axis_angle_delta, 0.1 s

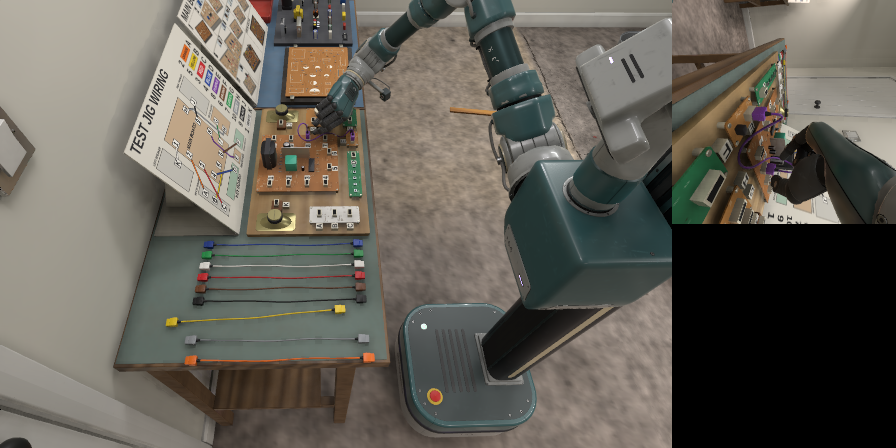R 471 -432 842, 78 13 -62, -3 98 17, 13, tips 15 27 124, 15 67 126, 6 43 74, -10 40 66, -21 39 59. Base. Camera 455 369 1550, -3 -57 -82, -100 3 1

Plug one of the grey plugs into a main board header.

position: -0.4 0.0 0.3; rotation: 0.30 0.85 0.44 0.1; gripper: 1.3; thumb: 0.0 0.0 0.0; index: 0.0 0.0 0.0; middle: 0.0 0.0 0.0; ring: 0.0 0.0 0.0; little: 0.0 0.0 0.0
base: 0.0 0.0 0.0
